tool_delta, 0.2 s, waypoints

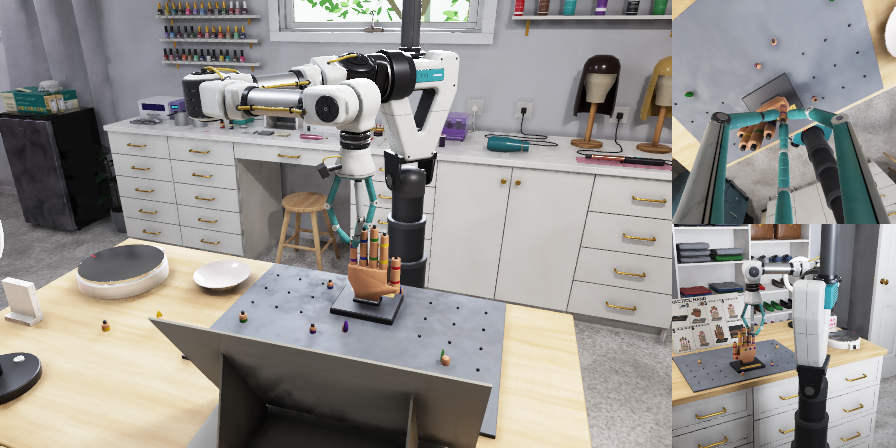R 34 443 936, -1 100 0, -18 0 98, 14, tips 0 -14 198, 11 6 198, -11 6 198. Base. Camera 611, 0 40 92, 100 1 0

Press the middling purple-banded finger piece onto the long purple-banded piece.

R503500481500499500503t500499500i501501500m498501500 B500500500
